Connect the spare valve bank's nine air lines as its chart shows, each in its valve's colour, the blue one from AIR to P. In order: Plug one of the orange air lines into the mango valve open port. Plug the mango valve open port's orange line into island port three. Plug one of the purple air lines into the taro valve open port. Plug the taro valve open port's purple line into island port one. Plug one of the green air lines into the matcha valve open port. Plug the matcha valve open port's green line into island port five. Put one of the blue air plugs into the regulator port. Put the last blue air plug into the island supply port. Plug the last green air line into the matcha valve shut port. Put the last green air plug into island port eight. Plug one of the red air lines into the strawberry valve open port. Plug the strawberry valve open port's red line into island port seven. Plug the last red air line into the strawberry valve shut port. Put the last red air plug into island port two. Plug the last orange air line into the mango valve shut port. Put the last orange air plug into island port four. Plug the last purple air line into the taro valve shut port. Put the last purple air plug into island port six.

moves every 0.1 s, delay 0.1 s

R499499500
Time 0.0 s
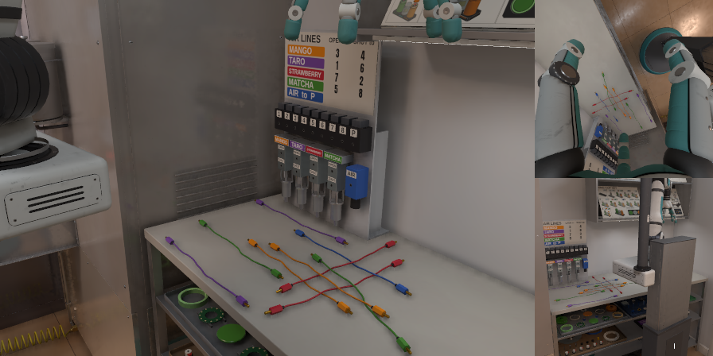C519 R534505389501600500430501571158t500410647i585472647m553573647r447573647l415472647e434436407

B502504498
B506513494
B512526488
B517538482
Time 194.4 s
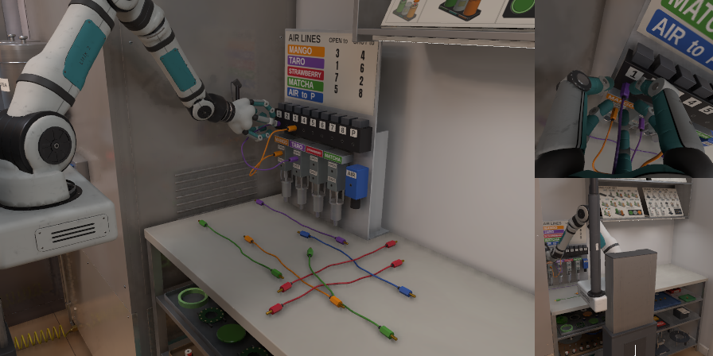C519 R504579611574533559542546422044t500463646i526491647m515520645r483522647l475492646e425487510

hold
Rm503504501r498503500
hold
R499498497
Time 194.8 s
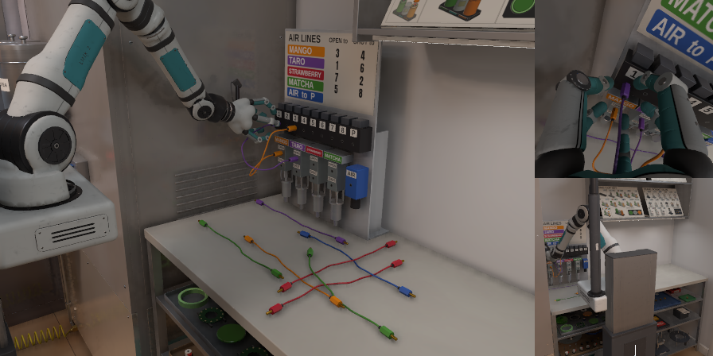C519 R504579611574533559542546422057t500463647i534489647m521529646r479529647l466489646e425487510

R494496494
R489494490
R487493489
R486494488
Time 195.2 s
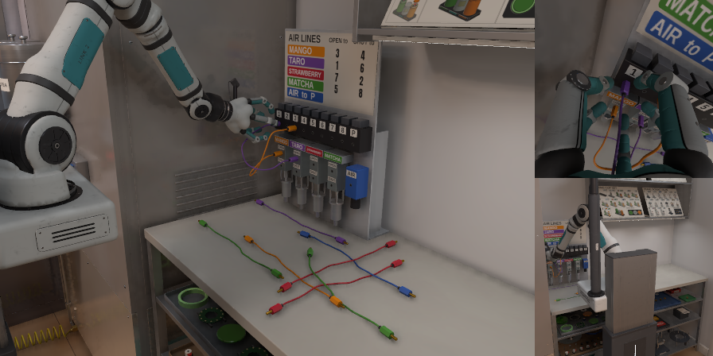C519 R502578609574533559542546422057t500463647i535488647m521529647r479530646l465489646e423485508

R480496483
R473498478
R469498476
R469498476
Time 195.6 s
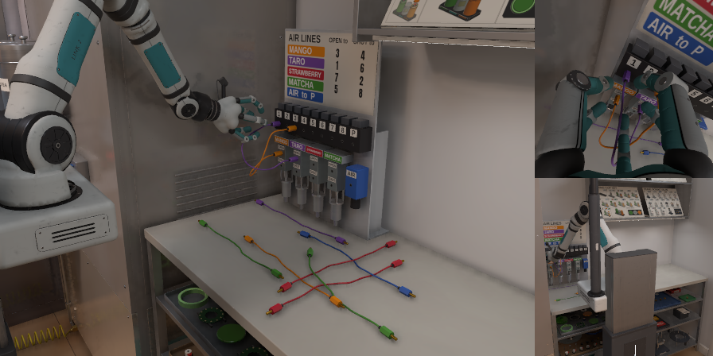C519 R491577601574533559542546422057t500463647i535488647m521529647r479530646l465489646e417479501

R469499476
R470500477
R474499481
R481499485
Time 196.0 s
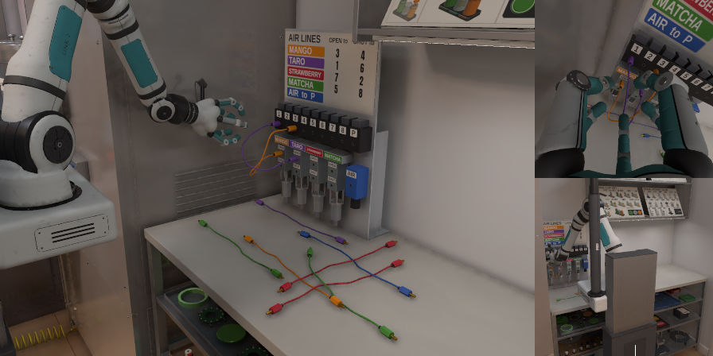C519 R479577593574533559542546422057t500463647i535488647m521529647r479530646l465489646e412476496

R490499491
hold
hold
hold
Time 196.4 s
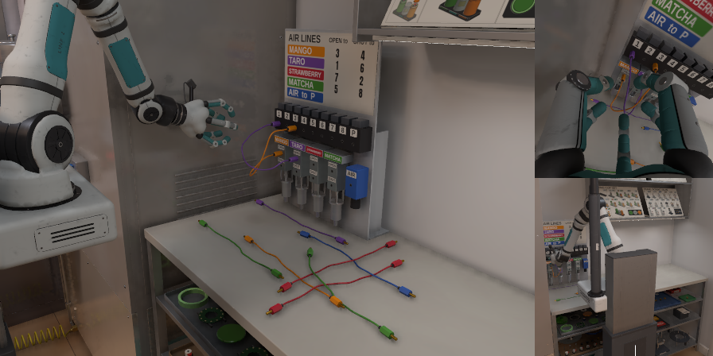C519 R474576589574533559542546422057t500463647i535488647m521529647r479530646l465489646e409474494

R496504492502504505500t500495498i532490503m503505498r497505498l468489504
R492510485505508511500t500498494i578475482m501502494r499502494l422474483
R488516477508513516500t500503490m499498490r501498490
R485520472509517520500t500508489m496494489r504494489
